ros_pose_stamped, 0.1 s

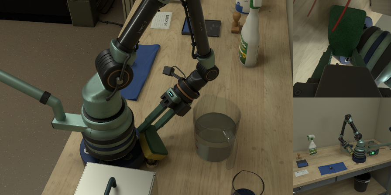R 56 -88 60, -40 63 -66, -53 42 73, 39. Camera -598 -287 825, 70 21 -69, 22 -97 -7
pose: {position: {x: 0.0565, y: -0.0884, z: 0.0605}, orientation: {x: 0.351, y: -0.840, z: -0.407, w: 0.071}}
gripper: {position: 0.0394}

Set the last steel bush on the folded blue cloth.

pose: {position: {x: 0.0577, y: -0.0866, z: 0.0600}, orientation: {x: 0.356, y: -0.828, z: -0.426, w: 0.077}}
gripper: {position: 0.0368}
